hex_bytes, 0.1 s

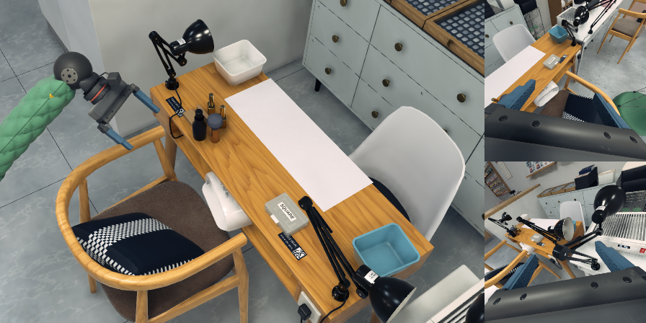R 349 1070 250, 24 38 90, 95 12 -30, 110. L -212 1011 873, 73 64 -26, -48 19 -86, 110. Camera 1373, 3 79 61, 100 -4 0

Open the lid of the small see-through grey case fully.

8028017F07FE80080100084F7AF8417A87E383F000
